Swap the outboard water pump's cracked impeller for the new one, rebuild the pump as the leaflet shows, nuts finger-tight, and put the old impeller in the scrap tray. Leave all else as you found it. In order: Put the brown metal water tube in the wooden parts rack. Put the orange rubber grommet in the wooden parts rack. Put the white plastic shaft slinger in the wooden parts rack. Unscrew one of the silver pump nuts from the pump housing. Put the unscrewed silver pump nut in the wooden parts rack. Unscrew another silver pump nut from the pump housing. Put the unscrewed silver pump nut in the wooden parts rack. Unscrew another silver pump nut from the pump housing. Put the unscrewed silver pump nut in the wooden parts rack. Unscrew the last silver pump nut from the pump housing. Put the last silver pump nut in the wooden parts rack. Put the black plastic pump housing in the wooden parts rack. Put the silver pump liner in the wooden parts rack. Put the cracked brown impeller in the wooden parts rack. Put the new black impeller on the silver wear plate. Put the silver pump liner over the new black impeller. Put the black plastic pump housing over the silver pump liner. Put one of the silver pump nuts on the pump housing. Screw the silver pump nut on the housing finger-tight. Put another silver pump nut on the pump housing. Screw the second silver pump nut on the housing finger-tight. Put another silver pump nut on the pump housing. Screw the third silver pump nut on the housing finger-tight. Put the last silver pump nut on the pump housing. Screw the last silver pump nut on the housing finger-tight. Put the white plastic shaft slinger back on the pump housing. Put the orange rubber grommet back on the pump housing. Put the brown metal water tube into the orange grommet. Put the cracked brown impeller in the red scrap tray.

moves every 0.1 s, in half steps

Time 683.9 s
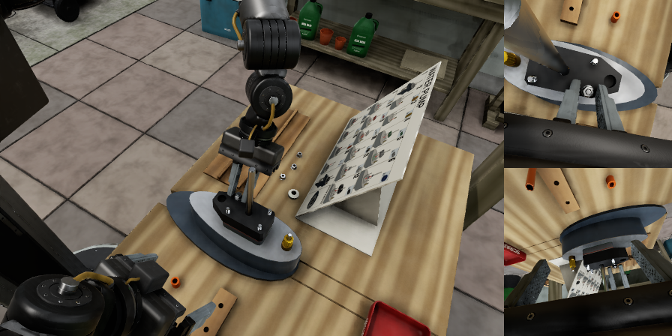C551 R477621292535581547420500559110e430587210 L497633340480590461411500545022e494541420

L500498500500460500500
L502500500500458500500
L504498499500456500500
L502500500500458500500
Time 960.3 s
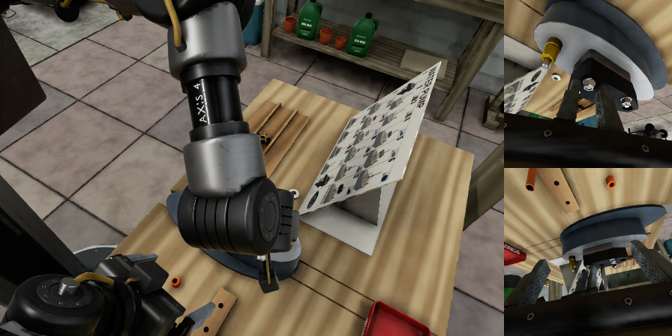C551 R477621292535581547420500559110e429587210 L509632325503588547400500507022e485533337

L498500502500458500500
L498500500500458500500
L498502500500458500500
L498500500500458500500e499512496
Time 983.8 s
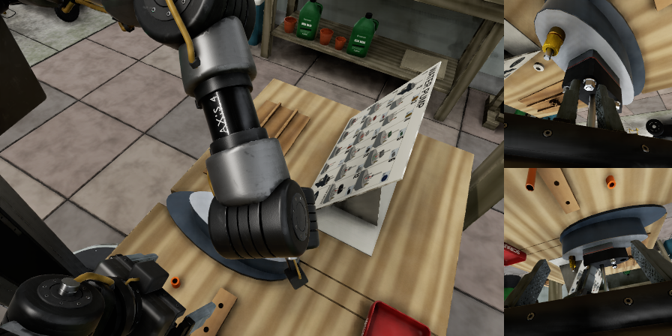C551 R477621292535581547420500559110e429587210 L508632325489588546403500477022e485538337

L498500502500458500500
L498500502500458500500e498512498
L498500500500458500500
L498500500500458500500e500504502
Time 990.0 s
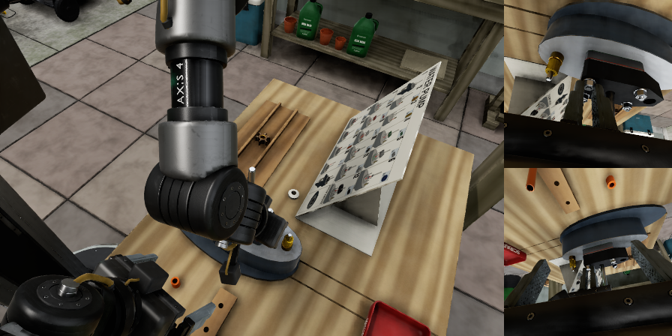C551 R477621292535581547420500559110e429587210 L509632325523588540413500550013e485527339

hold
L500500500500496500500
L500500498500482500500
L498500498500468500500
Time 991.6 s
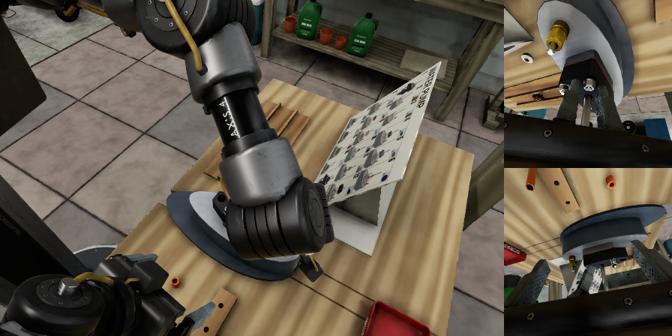C551 R477621292535581547420500559110e429587210 L508633325481588543409500459022e486540337

L496500499500458500500e501504504
L496502499500458500500
L500498500500460500500e506500511
L500500500500458500500
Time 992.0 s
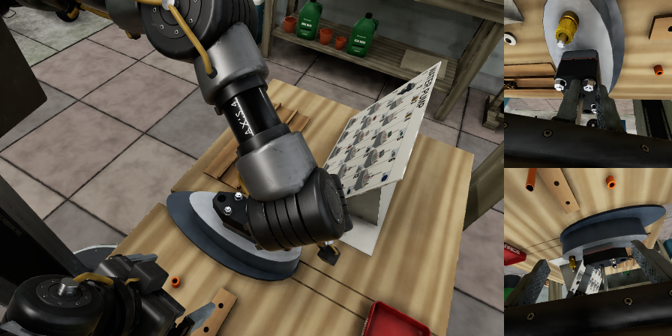C551 R477621292535581547420500559110e429587210 L508633325469588535425500434022e486541338

L498502500500458500500e513502522
L498502500500458500500
L500498500500458500500
L500496498500458500500e519496535
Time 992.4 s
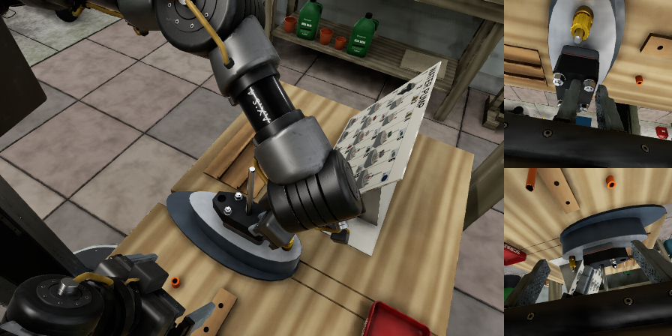C551 R477621292535581547420500559110e429587210 L507633325460588525447500415022e489542343

L498498498500458500500
L498498498498458500500
L498500498498458500500
L500500500500458502500e520500554
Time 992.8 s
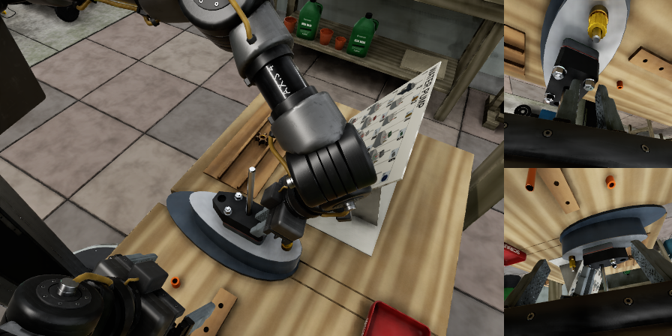C551 R477621292535581547420500559110e429587210 L507633324455589512475500403022e494542353

L500502500500458502500
L500500498500460500500
L498500498500474500500
hold
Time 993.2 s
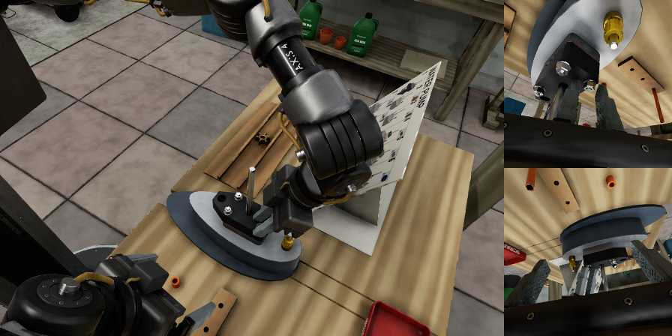C551 R477621292535581547420500559110e429587210 L507633324453588500500500400022e497543363

L500500500
hold
hold
L500498500500500500478
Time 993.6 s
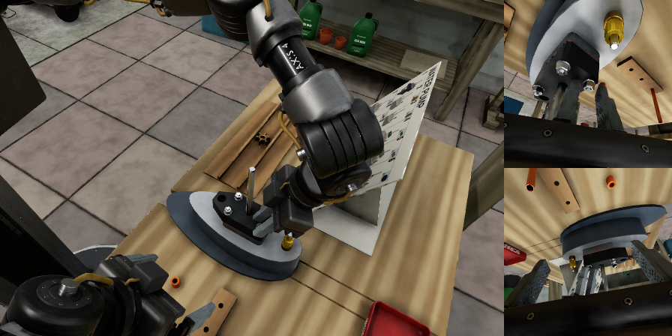C551 R477621292535581547420500559110e429587210 L507633324453588500501500400022e497543363

hold
L500500500
hold
L500502502500508500500
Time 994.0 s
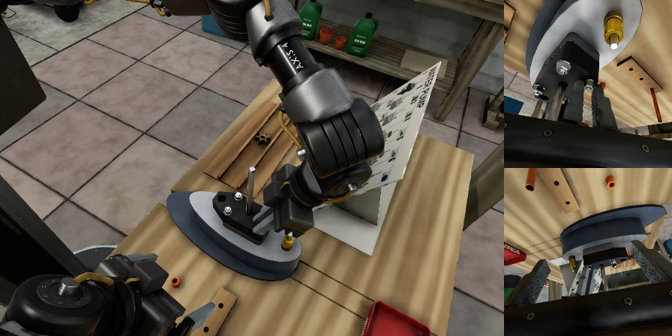C551 R477621292535581547420500559110e429587210 L507633324453588500501500400012e497543363

L499500504500524500500
L499500504500538500500
L501500504500544498500
L502500502500544498500
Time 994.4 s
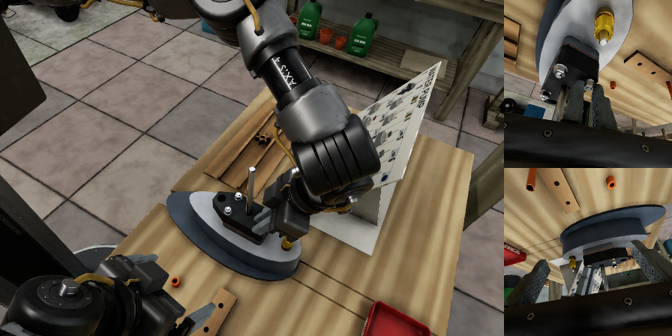C551 R477621292535581547420500559110e429587210 L507633324454588510479500402012e494542354

L500500502500542498500
L500500502500542500500
L500500502500542500500
L500500502500542500500
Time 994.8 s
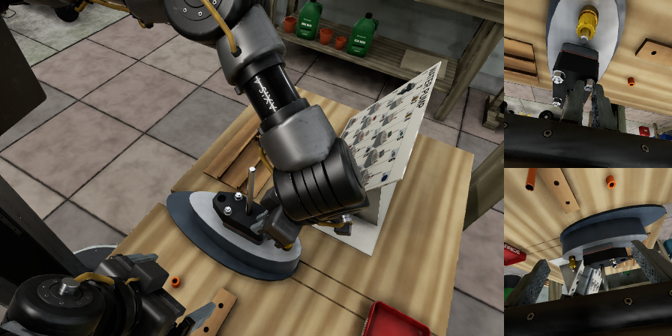C551 R477621292535581547420500559110e429587210 L507633324459588523451500413012e490540344

L499500504500542500500
L499498504500542500500
L502498502500542500500
L502498502500542500500
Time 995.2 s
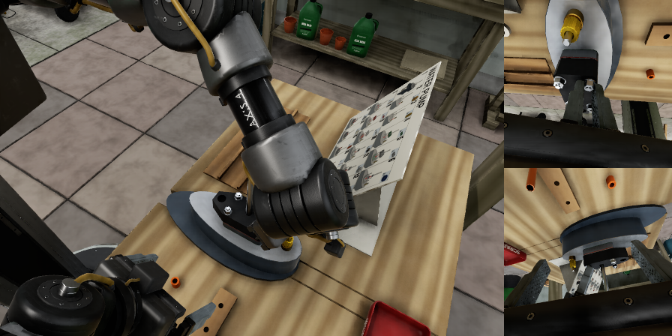C551 R477621292535581547420500559110e429587210 L508633325468588534427500431012e487539339

L502500502500542500500
L502500502500542500500
L500500502500542500500
L499500504500542500500
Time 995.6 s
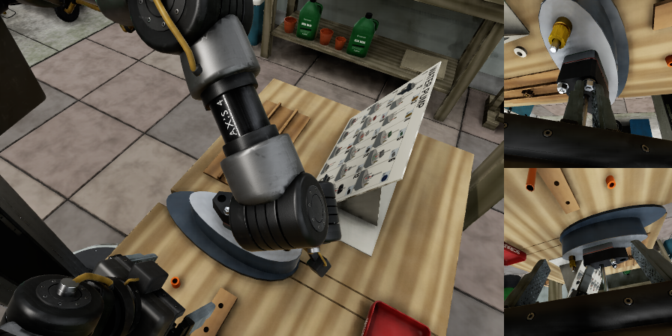C551 R477621292535581547420500559110e429587210 L508633325479588542410500456012e484537335

L499498504500542500500e498488500
L499498504500542500500
L499498504500540500500
L499498504500540500500e501486504
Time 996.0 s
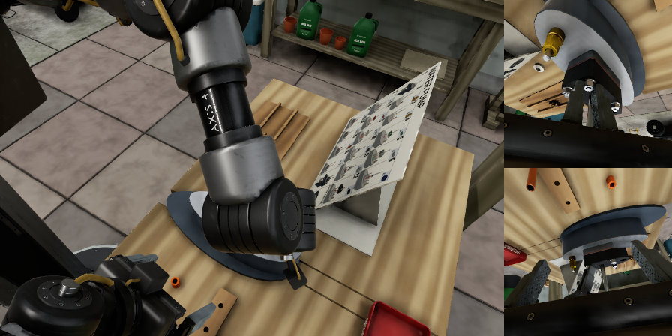C551 R477621292535581547420500559110e429587210 L508633325493589546401500484012e484534335

L499498504502542500500e505494509
L499498504502542500500
L499498504502540500500
L499498504500540502500e504490511
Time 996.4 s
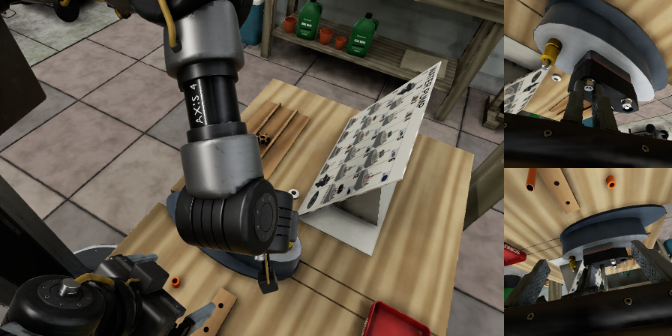C551 R477621292535581547420500559110e429587210 L509633325507588546401501514012e484531336

L499500504500540502500
L500500502500542502500
L500500502502542500500e503488509
L500500502502532500500
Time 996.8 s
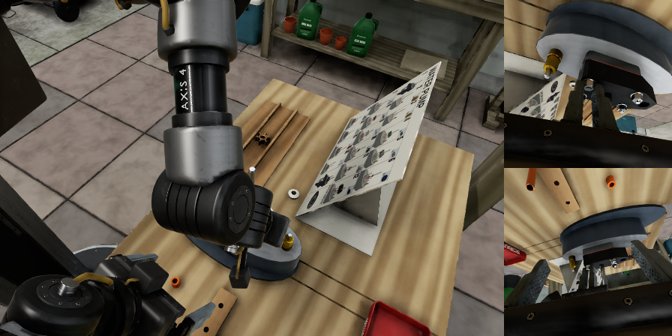C551 R477621292535581547420500559110e429587210 L509633325521588542410501543012e485529339

hold
L498500502500504502500
hold
hold
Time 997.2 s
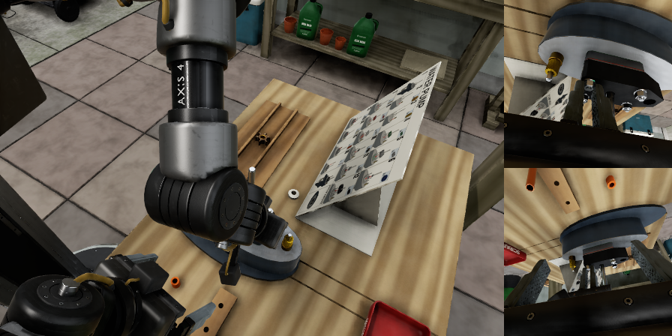C551 R477621292535581547420500559110e429587210 L509633325523588540413500550012e485528339

L498500502500498500515
L498500502500498500510
hold
hold
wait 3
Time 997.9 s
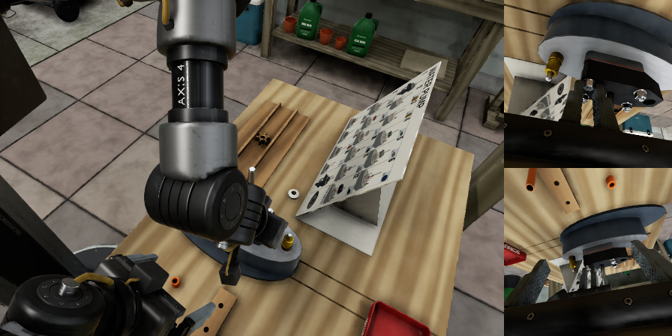C551 R477621292535581547420500559110e429587210 L509633325523588541413500549022e485528339

L500500502
L500500502500498500500
L500500500500484500500
L500500500500468500500
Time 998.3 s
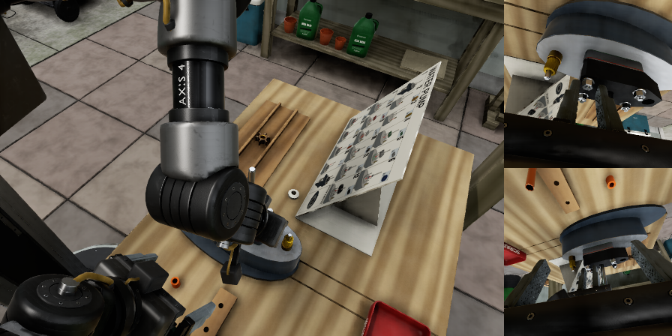C551 R477621292535581547420500559110e429587210 L509633325522588542411500546022e485529339

L498500500500460500500
L498498500500456500500
L498498500500458500500
L500500502500458500500
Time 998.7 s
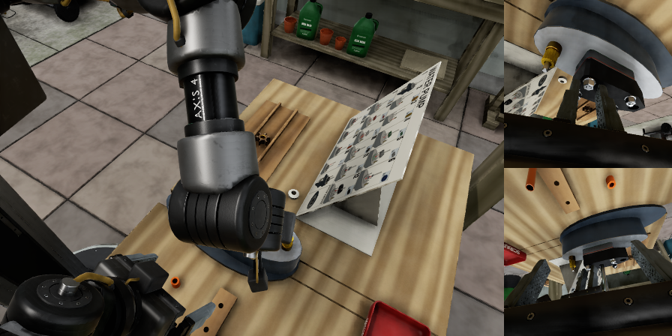C551 R477621292535581547420500559110e429587210 L509633325509588546402500518022e485533338

L500500502500458500500
L498500500500458500500
L496500499500458500500e497516491
L498500500500458500500
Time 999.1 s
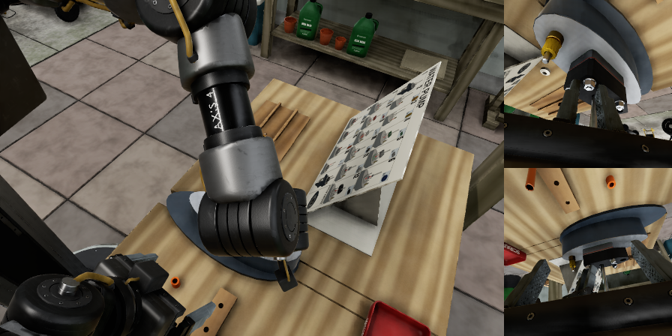C551 R477621292535581547420500559110e429587210 L508633325494588546401500488022e486537337

L498500500500458500500
L498500502500458500500e499510496
L500500502500458500500
L500500500500458500500
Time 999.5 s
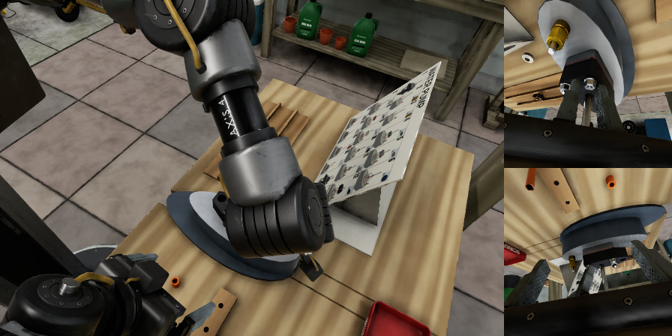C551 R477621292535581547420500559110e428587210 L508632325481588543409500459022e485539337

L498502500500458500500e501510504
L498500498500458500500
L496498499500458500500e506498515
L498498500500458500500
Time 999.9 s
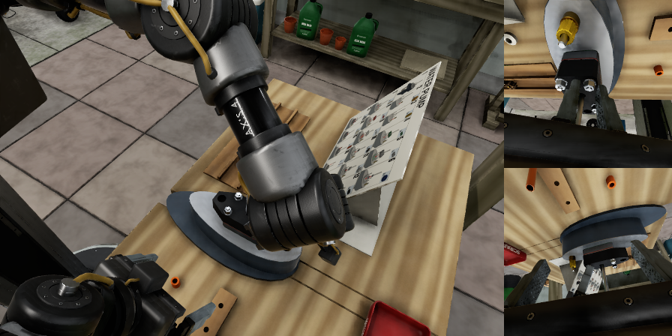C551 R477621292535581547420500559110e429587210 L508633325469588535425500434022e486541338

L498498500500458500500
L498498498500458500500e516498525
L498500498500458500500
L498500500500458500500
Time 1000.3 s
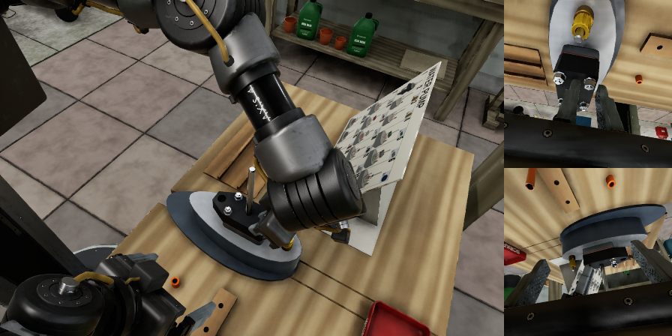C551 R477621292535581547420500559110e429587210 L507632325460588525448501415022e489541343

L498502500498458500500
L500500500498458500500e520498552
L500500498500458502500
L500500498500458500500
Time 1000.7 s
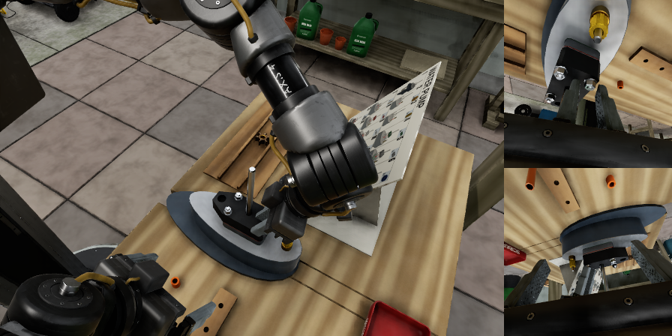C551 R477621292535581547419500559110e428586210 L507632324455588512475500403022e493542352

L498502498500458500500
L500498498500460500500
L500500500500474500500
hold
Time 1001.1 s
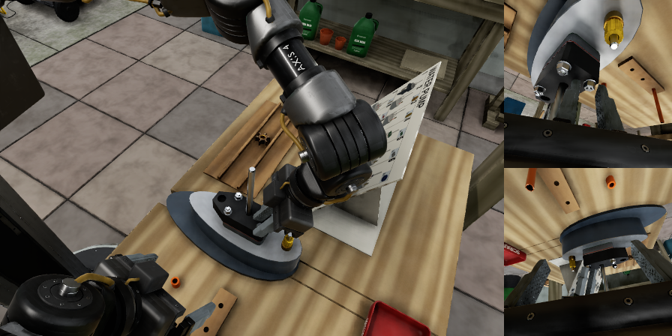C551 R477621292535581547420500559110e428587210 L507633324453588500501501400022e497544362

hold
hold
hold
L500500502500500500478
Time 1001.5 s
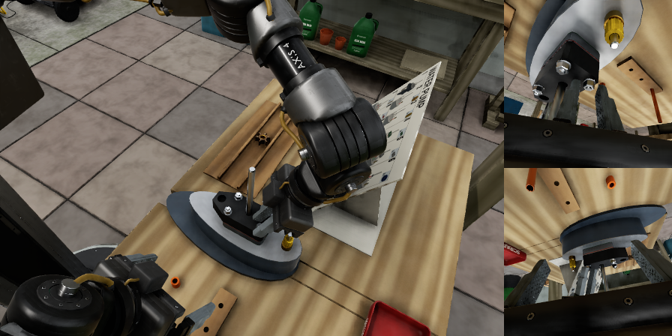C551 R477621292535581547420500559110e428587210 L507633324453588500501500400022e497544363

L500500502
hold
L500500502500500500500
L500500502500510500500
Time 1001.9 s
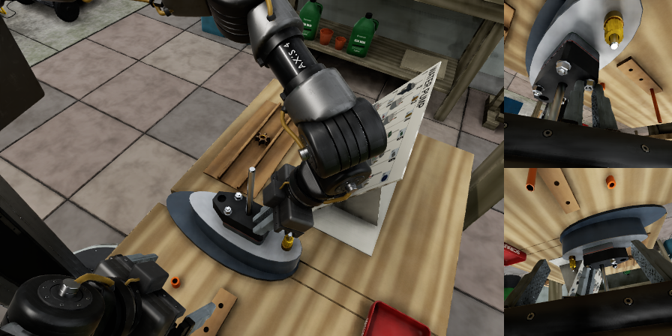C551 R477621292535581547420500559110e428587210 L507633324453588500501500400012e497544363

L497500504500526500500e489482464
L499500504500538500500
L499500504500542500500
L499500504500542500500
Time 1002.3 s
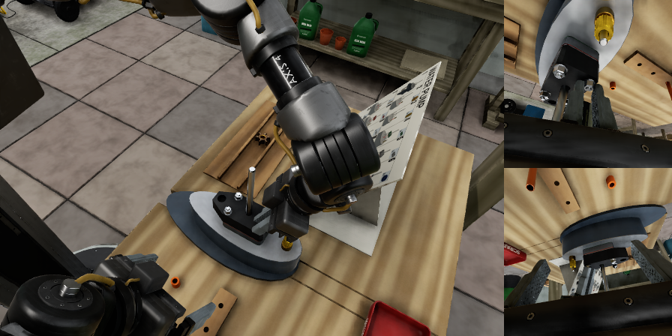C551 R477621292535581547420500559110e428586210 L507633324454588509479500402012e494541354

L499500504500544500500
L499500504500544500500
L499498504500542500500
L499498504500542498500
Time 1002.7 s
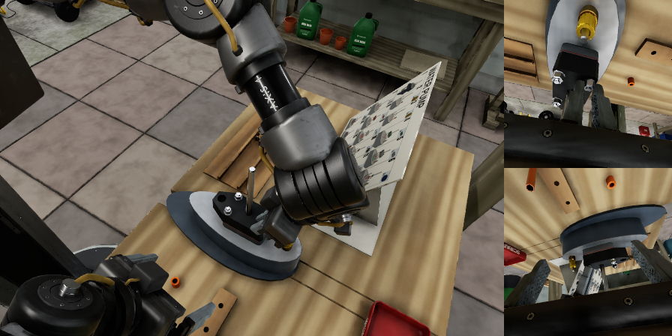C551 R477621292535581547420500559110e428586210 L507633324459588523451499413012e490539344

L499498504500542500500
L499498504502542500500
L499500504502542500500
L499500504500542500500
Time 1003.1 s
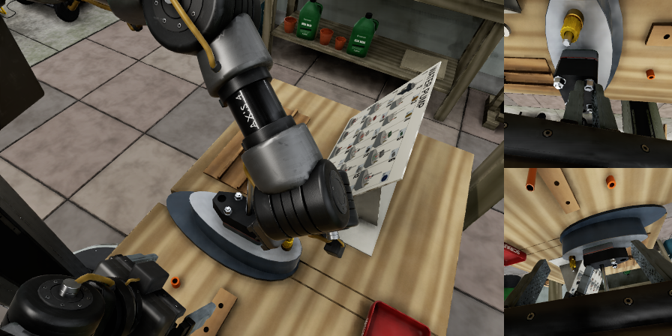C551 R477621292535581547420500559110e428586210 L508633325468588534427500431012e486539338

L499498504500542500500
L499498504500542500500
L500498502500542500500
L500498502500542500500
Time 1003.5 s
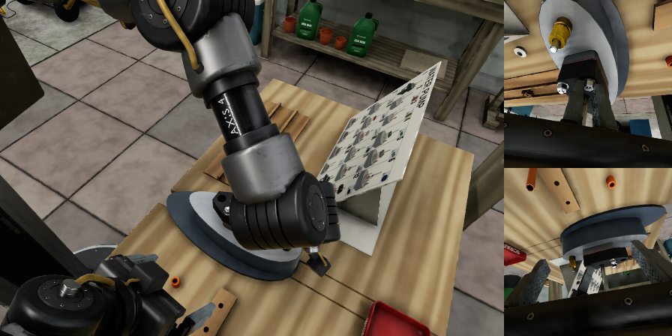C551 R477621292535581547420500559110e428586210 L508633325479588542410500456012e485536335

L501498504500542500500e496490497
L501498504500542500500
L501498504500542500500e503494507
L501498504500542500500
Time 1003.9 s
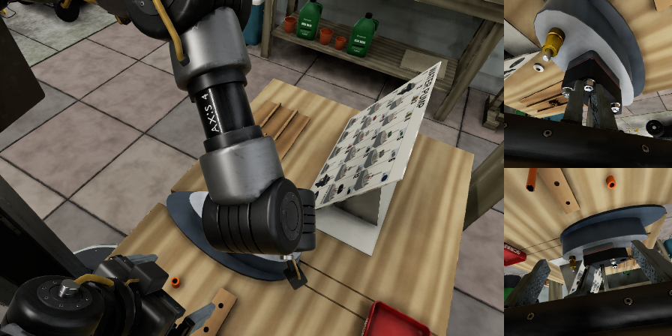C551 R477621292535581547420500559110e428587210 L508633325493588546401500484012e484534335

L499500504500540500500
L499500504502542500500e503492507
L501500504502542500500
L501500504502542502500
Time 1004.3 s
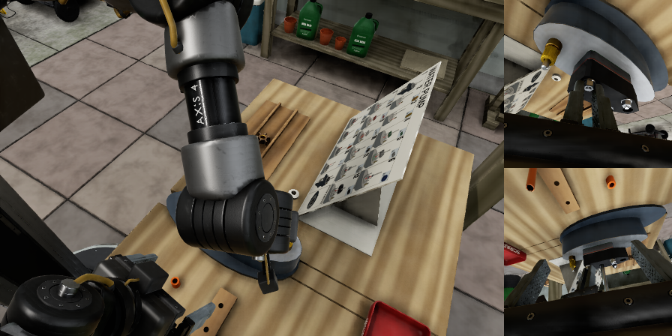C551 R477621292535581547420500559110e428587210 L509633325507588546401501514012e485532337

L501500504500542502500
L501500504500542502500e509492518
L501500504500540500500
L499500504500532500500
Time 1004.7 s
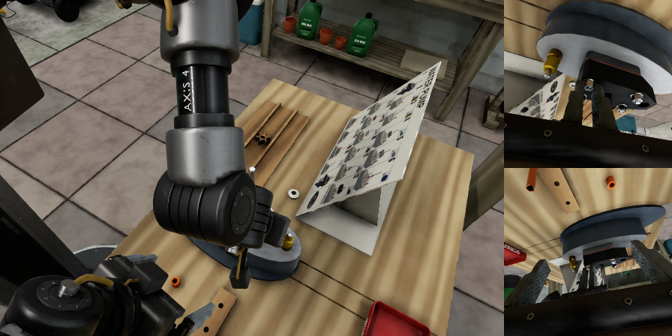C551 R477621292535581547420500559110e428587210 L509633325520588542409500542012e486529339

hold
L499500504502504500500
hold
hold
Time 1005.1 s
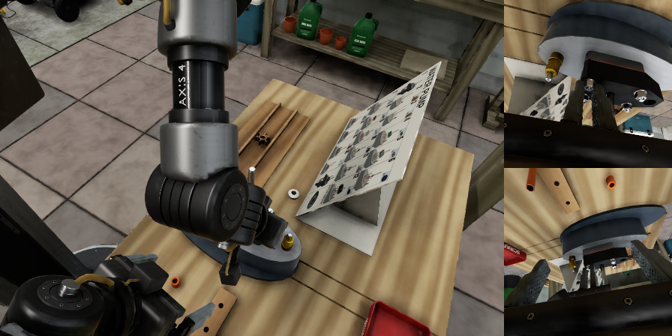C551 R477621292535581547420500559110e428587210 L509633325524588541413500549012e486528339

L499500504500500500515
L499500504500500500510
hold
hold
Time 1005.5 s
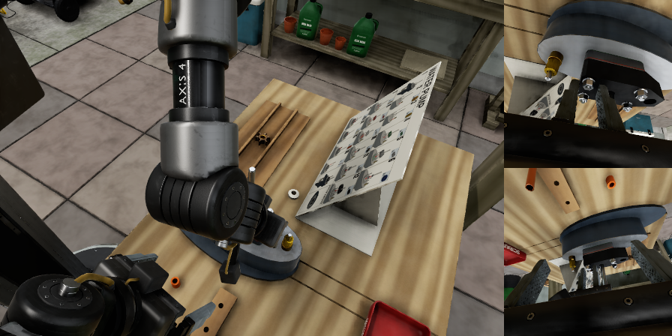C551 R477621292535581547420500559110e428587210 L509633326524588541413500550022e486528340

L498498500500496500500
L498498500500482500500
L500498500500468500500
L500500500500460500500
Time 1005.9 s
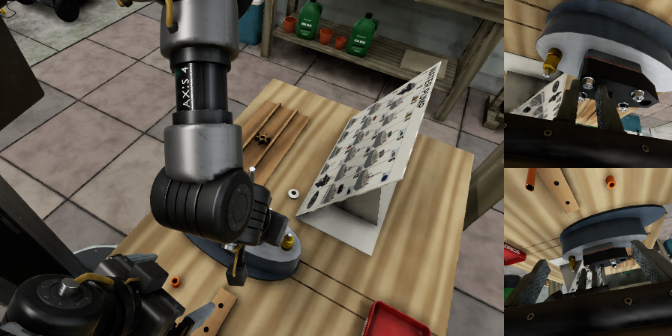C551 R477621292535581547420500559110e428587210 L509633326519588543408500539022e486529339

L498500500500458500500
L498500500500456500500
L498498500500458500500
L498500500500458500500
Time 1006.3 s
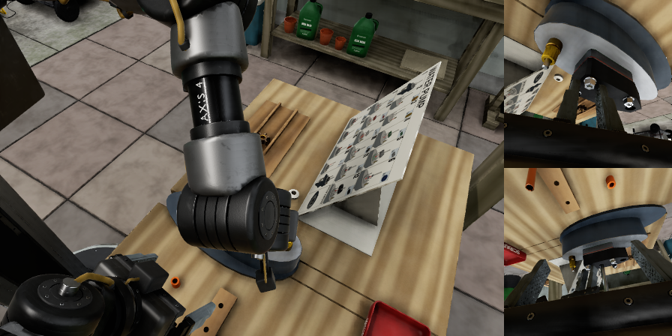C551 R477621292535581547420500559110e428587210 L509632326505588547401500510022e486534338

L498500500500458500500
L498500500500458500500e497516491
L496500499500458500500
L496500499500458500500
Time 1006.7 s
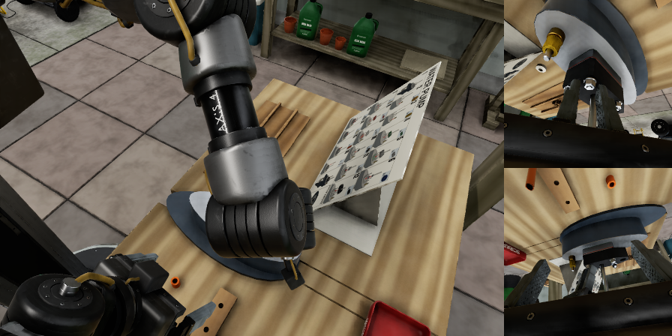C551 R477621292535581547420500559110e428586210 L508632325491588546402500481022e485537337

L496502501500458500500e498512498
L500502500500458500500
L500500500500458500500
L498500500500458500500e503508505
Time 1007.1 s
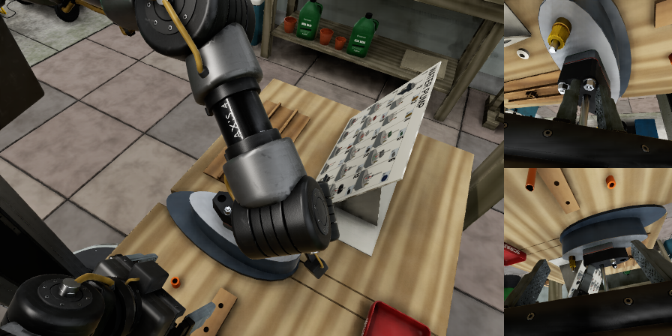C551 R477621292535581547420500559110e428587210 L508633325478588541412500452022e486541336

L500500500500458500500
L498500500500458500500e508500511
L498500500500458500500
L498498500500458500500
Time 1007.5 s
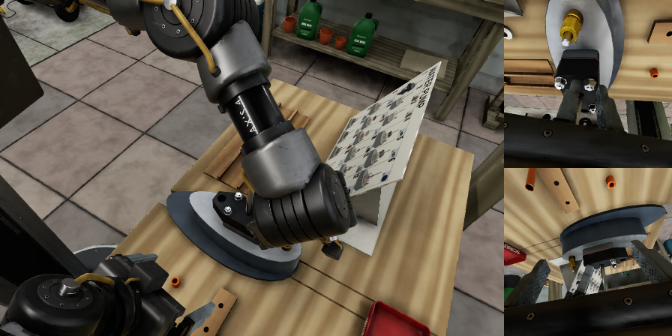C551 R477621292535581547420500559110e428586210 L508633325467588533430500429022e487541339

L496500497500458500500e516498529
L498500500500458500500
L498500498500458500500
L500498498498458500500
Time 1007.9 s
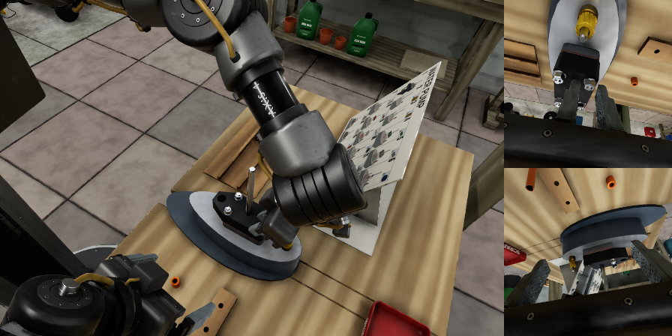C551 R477621292535581547420500559110e428587210 L507633325459588522454501411022e490542345

L500500498498458500500e519498547
L500500498500458500500
L498502498500458500500
L498504498500458500500
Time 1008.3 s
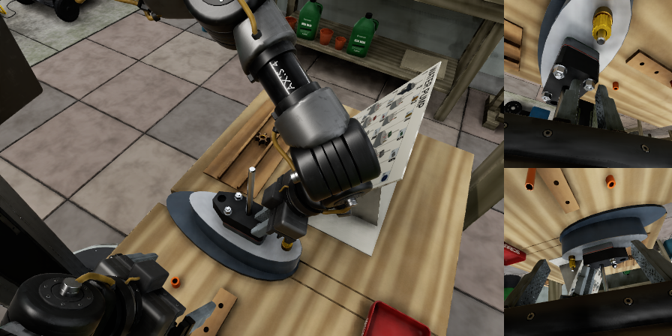C551 R477621292535581547420500559110e427586210 L507633324454588509483501402022e494543354

L500498498498462500500
L500498500498474502500
hold
L498500500500498500500
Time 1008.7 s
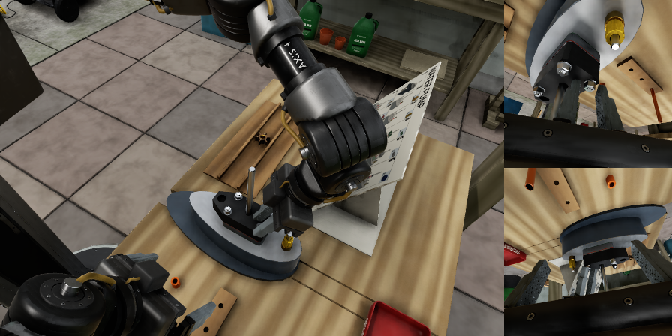C551 R477621292535581547420500559110e427586210 L507633324453588499501500400022e497544363

hold
hold
hold
L500498502500500500478
